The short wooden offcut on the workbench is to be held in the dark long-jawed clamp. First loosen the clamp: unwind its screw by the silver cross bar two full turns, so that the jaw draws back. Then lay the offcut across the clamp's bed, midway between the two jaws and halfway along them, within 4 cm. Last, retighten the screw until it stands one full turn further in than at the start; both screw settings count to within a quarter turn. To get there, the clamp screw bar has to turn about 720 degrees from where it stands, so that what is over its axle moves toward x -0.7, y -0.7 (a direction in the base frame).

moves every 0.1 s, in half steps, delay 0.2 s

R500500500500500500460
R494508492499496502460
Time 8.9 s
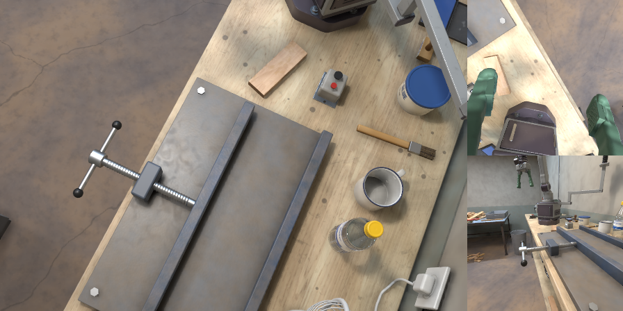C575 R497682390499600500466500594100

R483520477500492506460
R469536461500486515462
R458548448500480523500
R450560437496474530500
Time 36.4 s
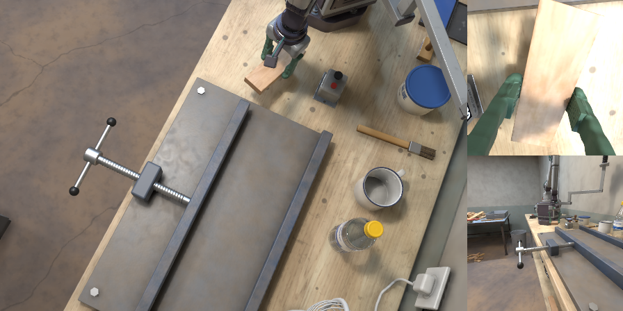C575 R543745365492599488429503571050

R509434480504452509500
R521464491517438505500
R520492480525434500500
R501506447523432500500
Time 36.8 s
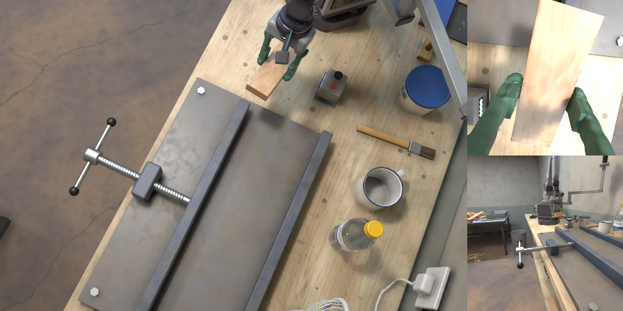C575 R541729356488597479414501551050

R485510414518432501500
R481514400515434500500
R477518397513434499500
R478520401511434499500
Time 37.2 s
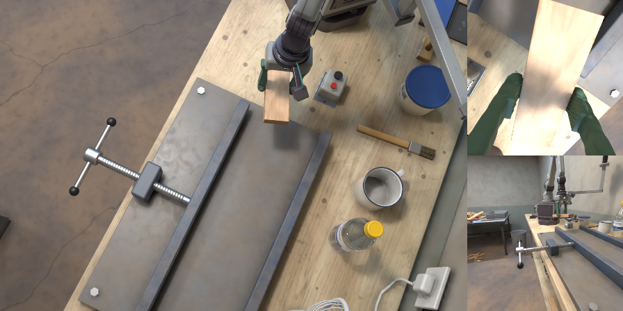C575 R540730343496600491400496502050

R480520410509438496500
R481520414509440496500
R483520421507446498500
R484518428503450497500
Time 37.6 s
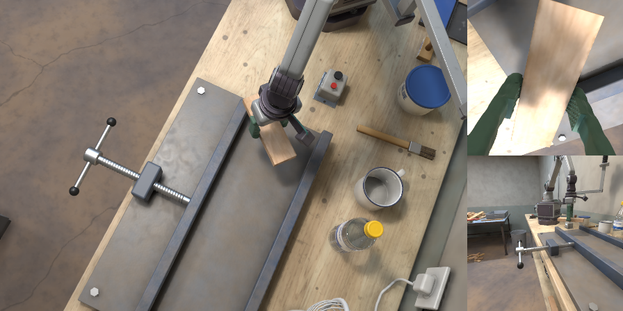C575 R536734322500600500411500455050

R483518431503452497500
R484518434501458498500
R486518436496462499500
R485516438494466500500
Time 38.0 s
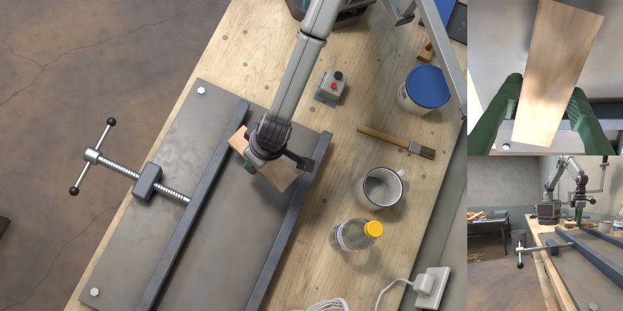C575 R532738307502600505434505425050

R486514443493470502500
R487512453493478502500
R493506471493488502500
hold
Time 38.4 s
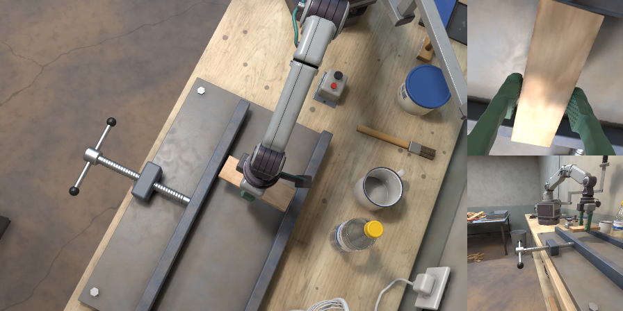C575 R529741294500600502454502411050

hold
hold
R498512499
R498526501
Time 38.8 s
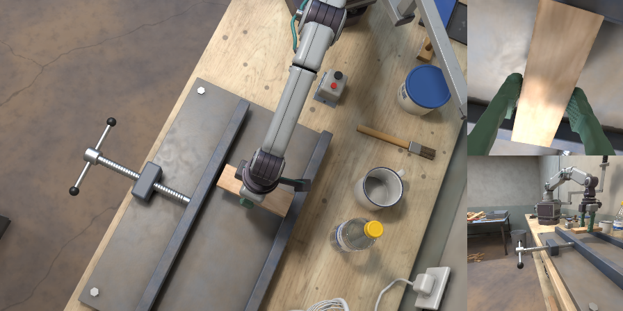C575 R528742292500600500457500410050

R498538501
R500540500
R500538500
R500532500
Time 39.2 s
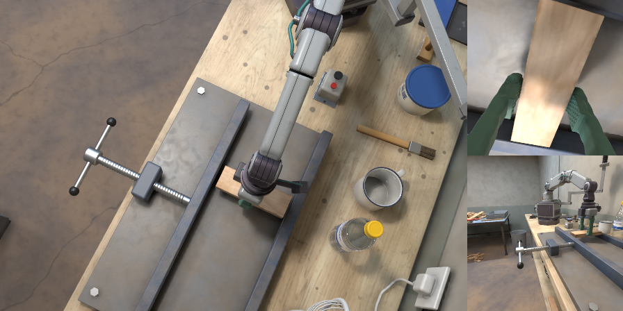C575 R528748292500600500457500410050

R500524500
R500518500500500500528
hold
hold
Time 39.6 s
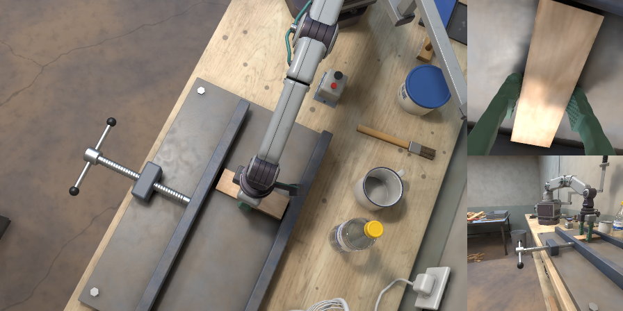C575 R528754292499600500457499410050

hold
hold
R500500500
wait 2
R500476500500504500500
R501452502500514500500
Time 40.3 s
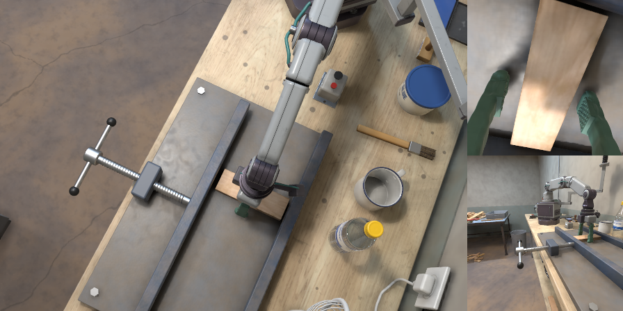C575 R528755292500600500457500410078

R504454509498540499500
R509472515498566499500
R509482521496580499500
R512488524496586499500
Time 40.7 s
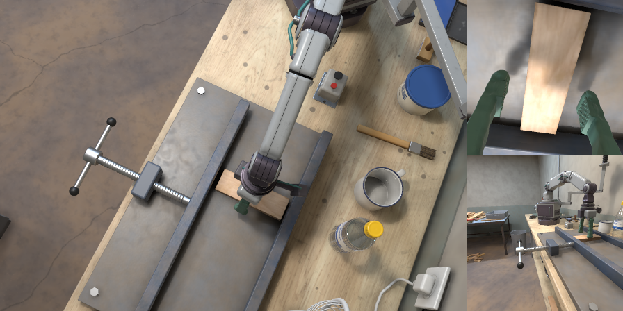C575 R528748293500600499444499417078

R511496528497586497500
R513500528496588499500
R513506530496588499500
R513514528496584499500
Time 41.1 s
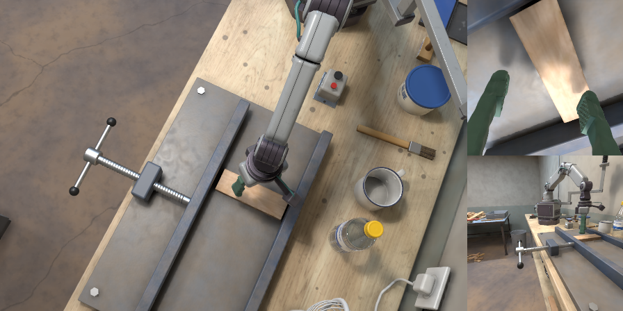C575 R531746298500600496406498465078

R509524521498574499500
R506532510498558499500
R503538505499536498500
R501536502501518498500
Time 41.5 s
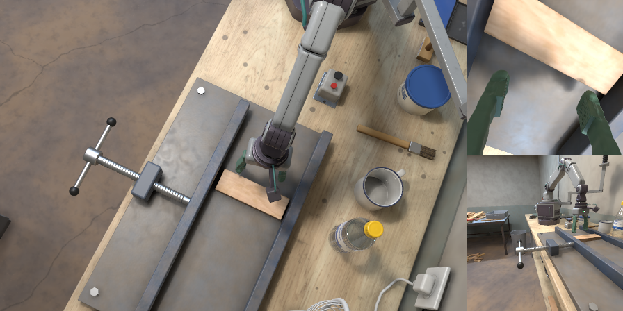C575 R533749304497600494404499526078

R500522500500508500500
hold
hold
R495500488
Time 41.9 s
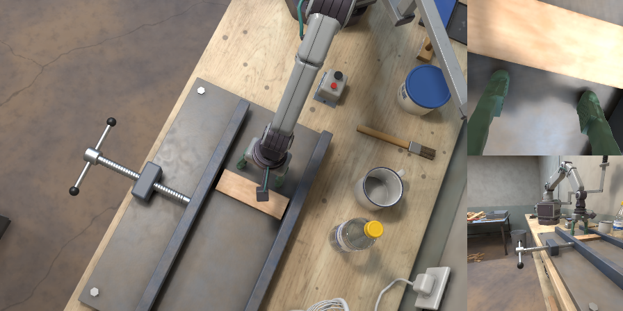C575 R534755304497600494410500544078

R488500476498500501500
R482500464495500503500
R480500458495500503500
R476502450495500503500
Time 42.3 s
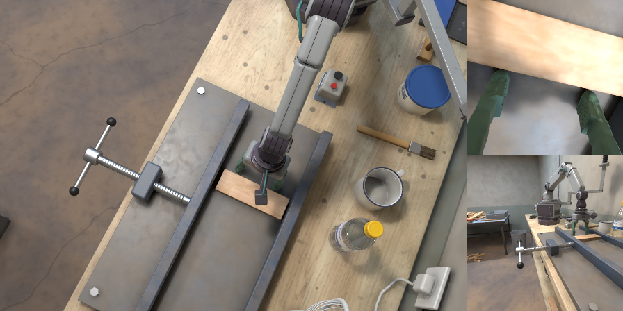C575 R533755302497600493410500544078

R476500448493500502500
R477500453493500504500
R481502462495500505500
R487500470495500503500
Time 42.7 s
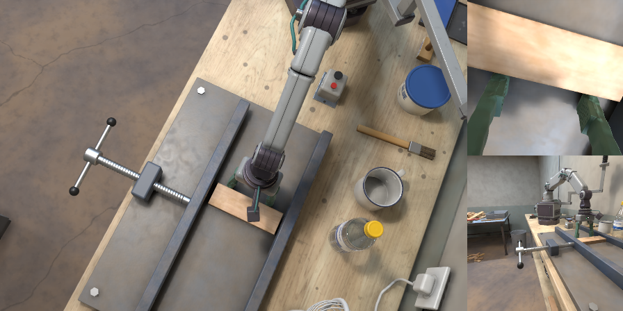C575 R528755292495599489410500543078

R490502477
hold
hold
hold
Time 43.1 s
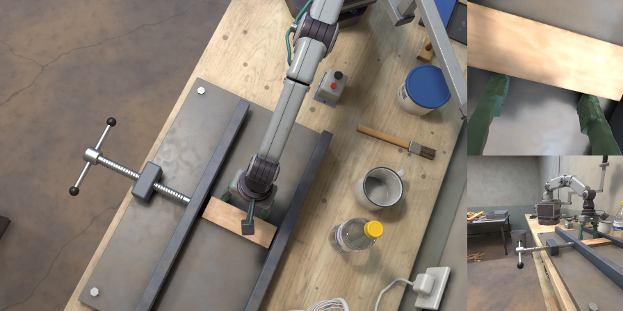C575 R525755285494599487410500543078

R502480507502500501500
R504456516504500499500
R504434526504500501500
R499422535501498504463
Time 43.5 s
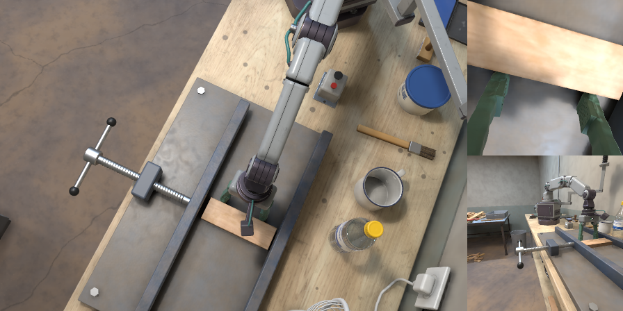C575 R525754286494599487410500543078

R481424541496498509500
R462436544490500514500
R446446548487500517500
R422460552482502520500
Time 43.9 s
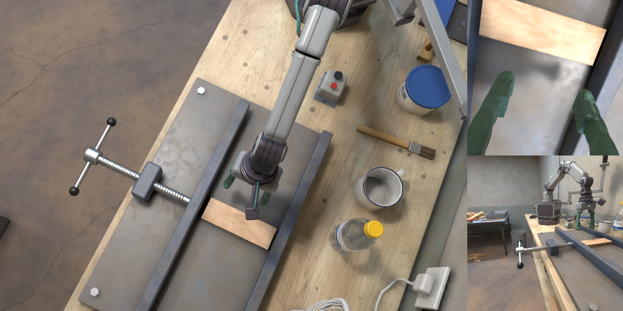C575 R524738292490599487409497542059

R403476555478504519500
R394488559477506517500
R394496559477506517500
R393498561477506517500
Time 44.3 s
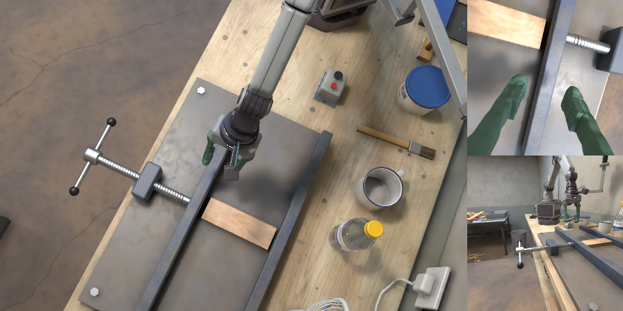C575 R507729304476594474411490545041

R397500564476508514500
R397502564474508512500
R394504565474508514500
R397510564472506513500
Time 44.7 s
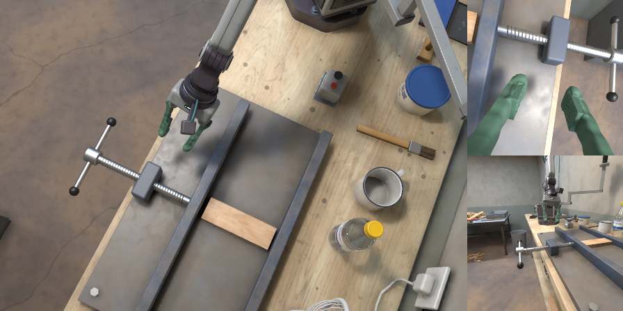C575 R485729318464584459415488551041

R398520560467504514500
R406542542465500516500
R418562520464496518500
R444572492469492515500
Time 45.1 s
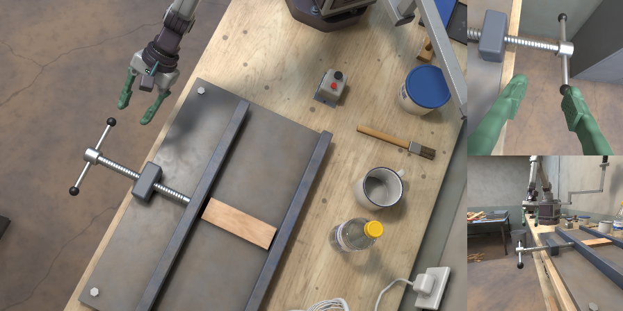C575 R463732332455570444418492557041

R469568475478492513500
R484554473489494510500
R493536480497498505469
R499516487
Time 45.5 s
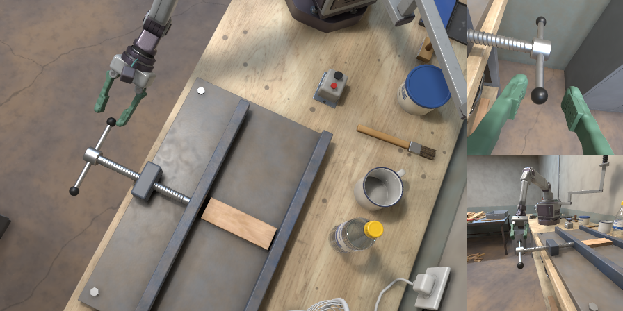C575 R450746332452550428416495554041

R499504496499500502500
hold
hold
hold
